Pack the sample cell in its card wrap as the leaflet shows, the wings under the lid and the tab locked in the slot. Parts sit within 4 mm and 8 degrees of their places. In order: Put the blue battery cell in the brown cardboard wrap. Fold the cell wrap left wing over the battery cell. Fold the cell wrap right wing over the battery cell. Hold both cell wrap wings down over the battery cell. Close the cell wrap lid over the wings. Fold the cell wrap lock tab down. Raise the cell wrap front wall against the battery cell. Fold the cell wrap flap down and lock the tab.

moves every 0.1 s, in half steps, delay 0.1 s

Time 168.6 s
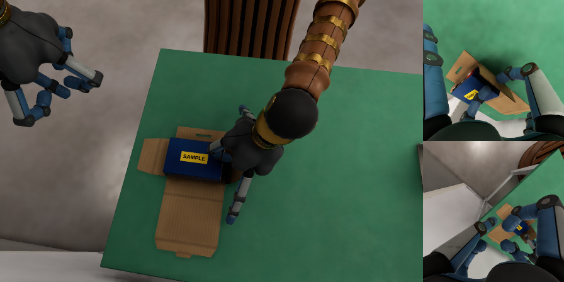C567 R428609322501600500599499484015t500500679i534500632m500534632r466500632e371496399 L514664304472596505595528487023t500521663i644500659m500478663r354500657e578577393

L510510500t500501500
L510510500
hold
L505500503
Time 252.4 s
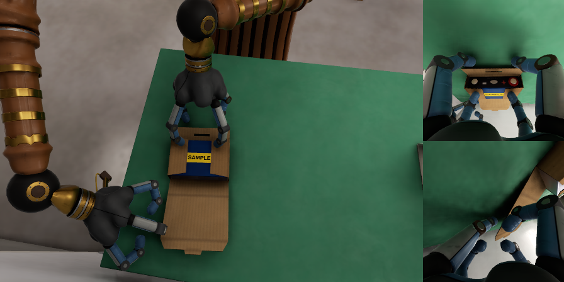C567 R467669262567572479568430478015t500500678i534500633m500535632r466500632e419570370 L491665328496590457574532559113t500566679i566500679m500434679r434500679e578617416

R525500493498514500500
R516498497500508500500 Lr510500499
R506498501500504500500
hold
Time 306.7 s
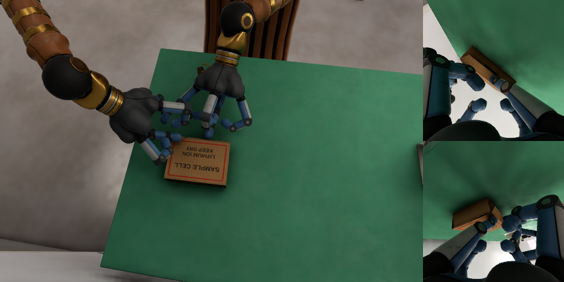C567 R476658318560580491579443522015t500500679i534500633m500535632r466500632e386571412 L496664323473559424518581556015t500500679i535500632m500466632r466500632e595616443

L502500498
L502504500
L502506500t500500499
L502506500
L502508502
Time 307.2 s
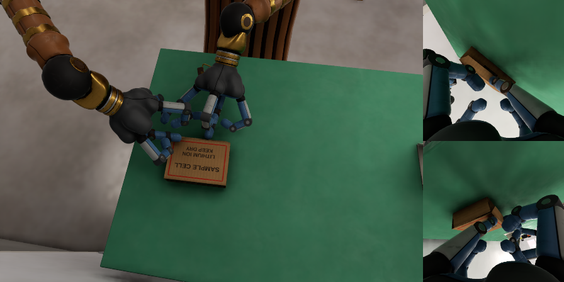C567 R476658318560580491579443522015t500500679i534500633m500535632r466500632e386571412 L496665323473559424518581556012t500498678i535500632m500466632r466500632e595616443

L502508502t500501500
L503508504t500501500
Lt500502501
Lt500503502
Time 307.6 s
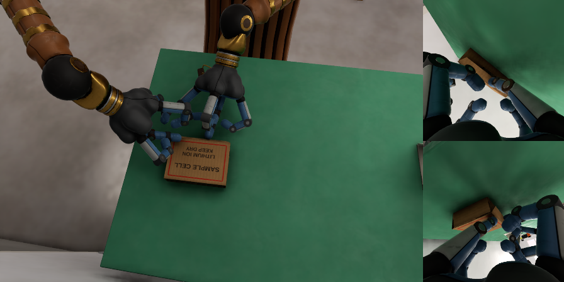C567 R476658318560580491579443522015t500500679i534500633m500535632r466500632e386571412 L496666324473559424518581556010t500496675i535500632m500466632r466500632e595616444

L502498502t500503503
L502494500
L502494500t500504503
Lt500505504
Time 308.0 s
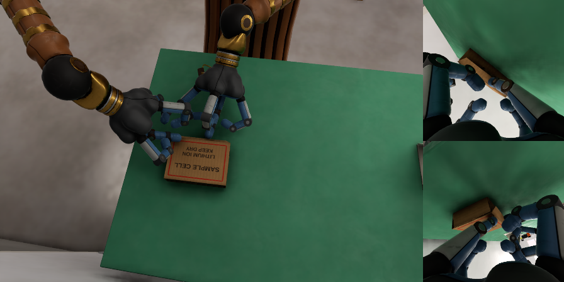C567 R476658318560580491579443522015t500500679i534500633m500535632r466500632e386571412 L496666324473559424518581556010t500496676i535500632m500466632r466500632e595616444

Lt500506504
Lt500507504
hold
Lt500504502
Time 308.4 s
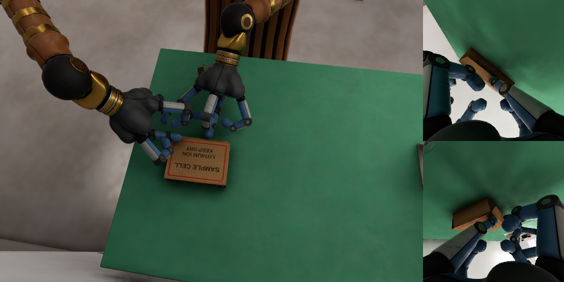C567 R476658318560580491579443522015t500500679i534500633m500535632r466500632e386571412 L496665324473559424518581556013t500498678i535500632m500466632r466500632e595616444

Lt500504502
Lt500504502
hold
L502500498
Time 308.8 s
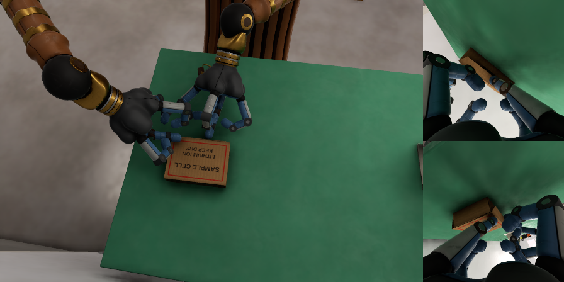C567 R476658318560580491579443522015t500500679i534500633m500535632r466500632e386571412 L496665324473559424518581556014t500500679i535500632m500466632r466500632e595616444

L502498498
L501498496t500504502
Lt500504501
L501500496t500504501
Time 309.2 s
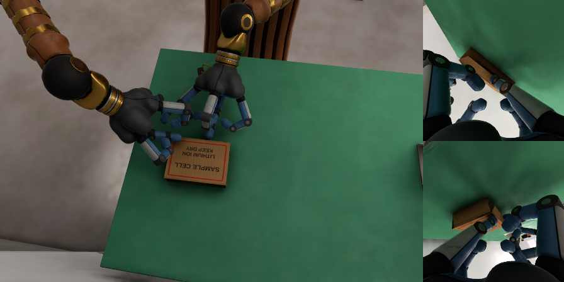C567 R476658318560580491579443522015t500500679i534500633m500535632r466500632e386571412 L496665324473559424518581556016t500501680i535500632m500466632r466500632e595616444

L501500496t500504501
L501500496t500503501
Lt500503502
hold
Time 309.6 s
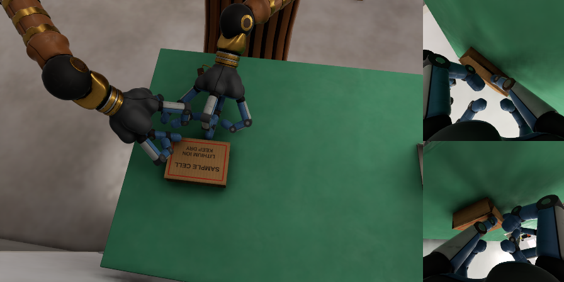C567 R476658318560580491579443522015t500500679i534500633m500535632r466500632e386571412 L496665323473559424518581556017t500503679i535500632m500466632r466500632e595617443

hold
Lt500501500
L502500498
L501500496t500499500
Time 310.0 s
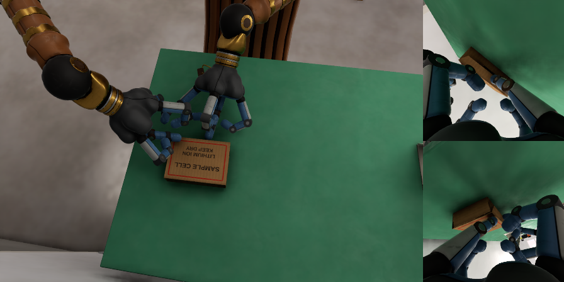C567 R476658318560580491579443522015t500500679i534500633m500535632r466500632e386571412 L496665323473559424518581556017t500503680i535500632m500466632r466500632e595617443

R502500502 L501500496t500501501
L501500496t500500501
R502502502 L501500496t500499500
R502502502 L501500496
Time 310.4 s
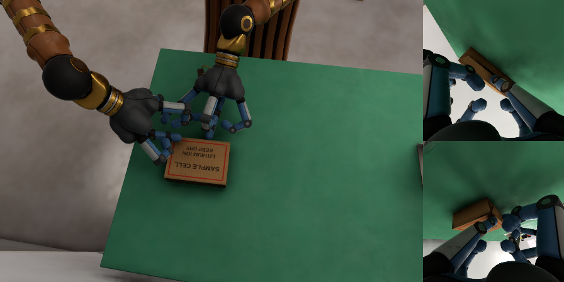C567 R476658318560580491579443522015t500500679i534500633m500535632r466500632e386571412 L495665323473559424518581556016t500502680i535500632m500466632r466500632e595617443

R503504504 L501500496t500501500
R503504504 L501500496
R503506504 L501500494t500502500
R503508504 L501502494t500500499
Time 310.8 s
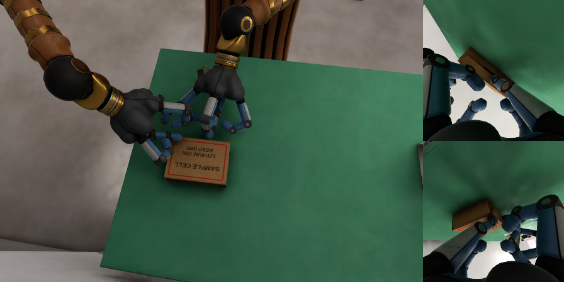C567 R476659319560580491579443522014t500501678i534500633m500535632r466500632e386572412 L495666323473559424518581557016t500502680i535500632m500466632r466500632e595617443

R503508504 Lt500499499
R503508504t500497501 L501500496
R503510504 Lt500499499
R502510502t500493503 L501498494t500498499
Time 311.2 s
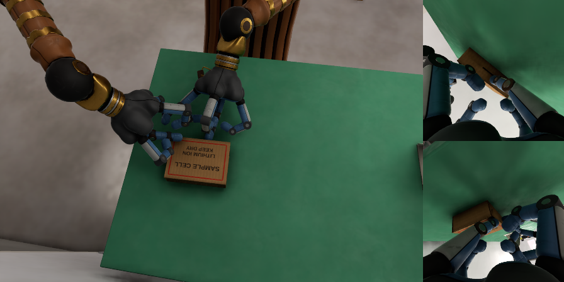C567 R476661319560580491579443522010t500505676i534500633m500535632r466500632e386572413 L495666322473559424518580557015t500501679i535500632m500466632r466500632e594617442

hold
Rt500492504
Rt500492505
Rt500491506 Lt500498499
Rt500490506 Lt500497499
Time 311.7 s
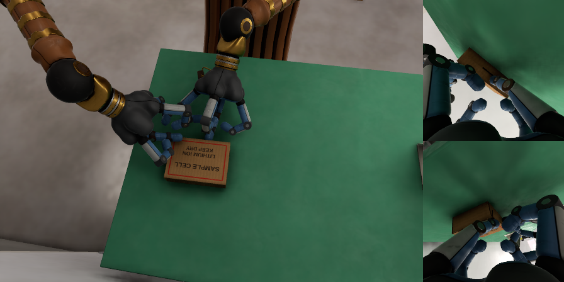C567 R476661319560579491579443522009t500506674i534500633m500535632r466500632e387573413 L495666322473559424518580557015t500501678i535500632m500466632r466500632e594617442

R503502504t500489506
R503496504t500486508e497492494 L501498496
R502492502t500486508 Lt500498499
R500490502t500487507 L502498498
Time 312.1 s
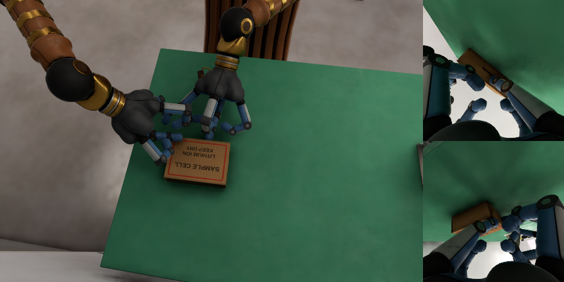C567 R476660319560579491579443522013t500503677i534500633m500535632r466500632e386572412 L495666322473559424518580557014t500500679i535500632m500466632r466500632e594617442

R500490502t500487506
R500490500 L502496500t500499500
R500490500
R500492500t500491505 L502496502
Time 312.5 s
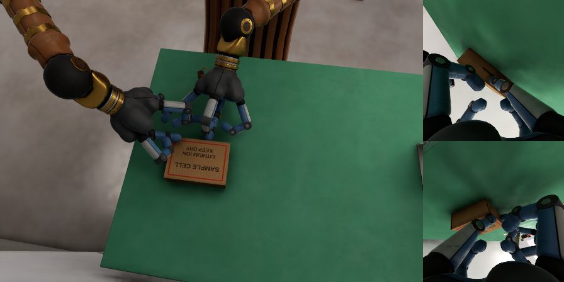C567 R476658319560580491579443522020t500495681i534500633m500535632r466500632e385571412 L495666322473559424518581556014t500500679i535500632m500466632r466500632e594616442

Rt500492504 L503496504t500498499
Rt500495503 L501498506t500497498
Rt500498501 L501498506t500501500
Rt500499501 L503498506t500501500
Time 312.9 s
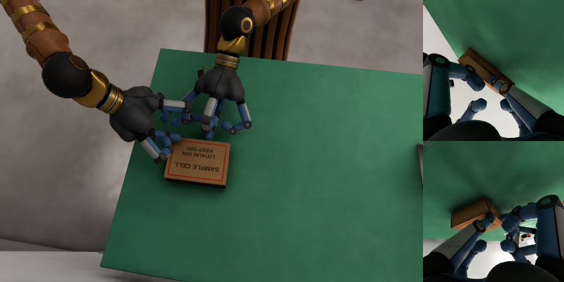C567 R476657319560580491579443522023t500493683i534500633m500535632r466500632e385570412 L496666323473559424518581556012t500497678i535500632m500466632r466500632e594616443

Rt500499500 L503498504t500502501
Rt500500501 Lt500502501
R502498502t500501500 Lt500503501
Rt500503499
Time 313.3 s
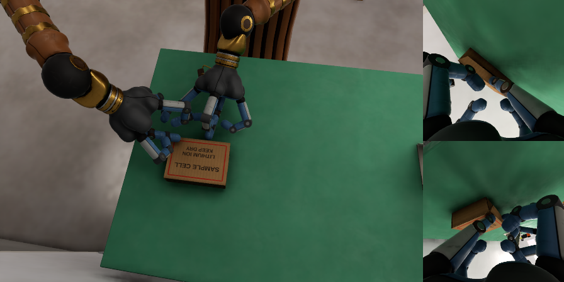C567 R476658319560580491579443522021t500494682i534500633m500535632r466500632e385570412 L496666323473559424518581556013t500498678i535500632m500466632r466500632e595616443

Rt500504498 Lt500503502
Rt500504498 Lt500502502
Rt500503498 Lt500503502
L502500502
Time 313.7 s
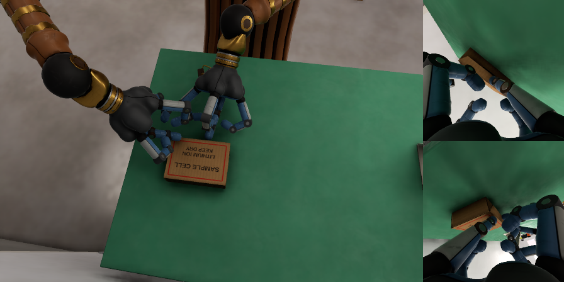C567 R476657319560580491579443522016t500499680i534500633m500535632r466500632e385570412 L496666323473559424518581556013t500499678i535500632m500466632r466500632e595616443

L503500506t500504502
R502500502 L502500510
L500500512t500502501
R502500502 L499502514
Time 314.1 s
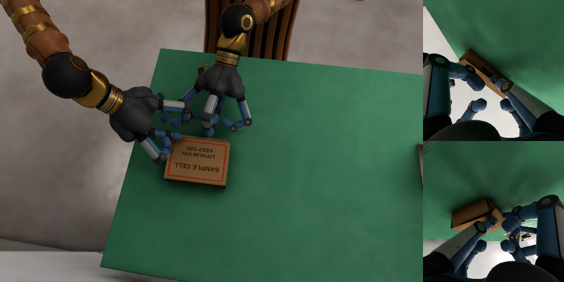C567 R476658319560580491579443522015t500500679i534500633m500535632r466500632e385570412 L496666325473559424518581556017t500502680i535500632m500466632r466500632e595616444

L497506517
R502500502 L497510515t500498499
R502500502 L496512511
L497512507
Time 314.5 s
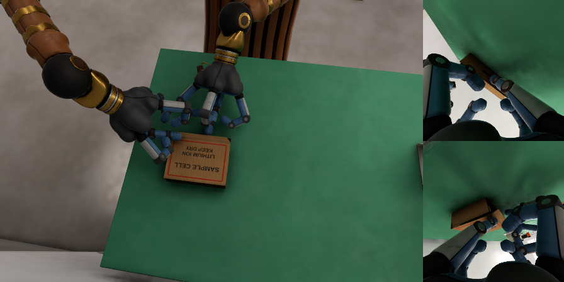C567 R476658319560580491579443522015t500500679i534500633m500535632r466500632e385570412 L495668327473559424518581556016t500501680i535500632m500466632r466500632e596616445

R502500502 L498512502
L498510498
R502502502 L499506496
L499502496
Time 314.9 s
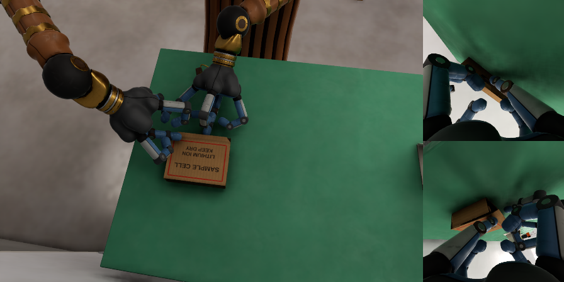C567 R476658319560580491579443522015t500501678i534500633m500535632r466500632e385571412 L494670327473559424518581556015t500501679i535500632m500466632r466500632e595616444

Rt500498501
L502498502
hold
hold
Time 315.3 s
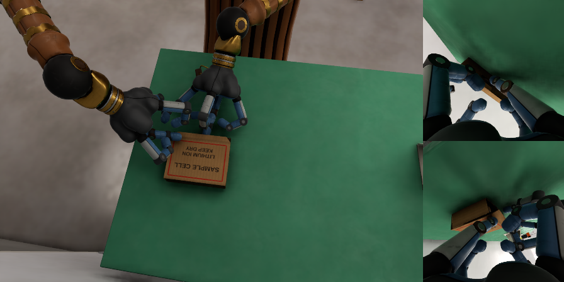C567 R476658319560580491579443522015t500500678i534500633m500535632r466500632e385571412 L494671327473559424518581556015t500501679i535500632m500466632r466500632e595616444

hold
Rt500498501
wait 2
R501500506 L503496504
R502500510 L503492506
R503500514 L503490508
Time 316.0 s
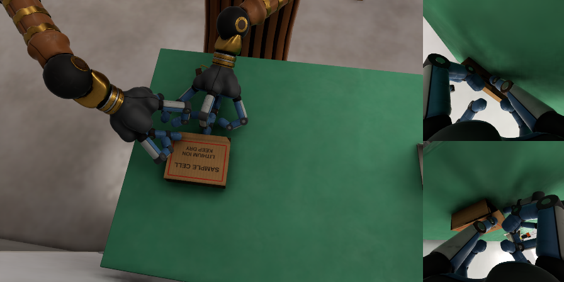C567 R476659320560580491579443522015t500500679i534500633m500535632r466500632e385571413 L494670327473559424518581556015t500501679i535500632m500466632r466500632e595616444

R503500516 L505488507
R504502513 L507488505
R504502511 L507490503
R504504509 L507490503
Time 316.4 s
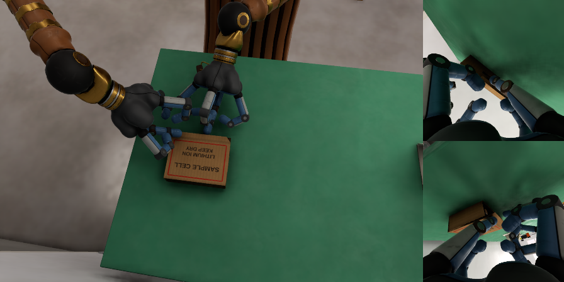C567 R476659322560580491579443522016t500499679i534500633m500535632r466500632e385571415 L495668328473559424518581556015t500501679i535500632m500466632r466500632e596616445

R503504508t500501500 L506492501
R503506504 L504492499
R502508502 L502494500
R502506502t500498501 L500496500
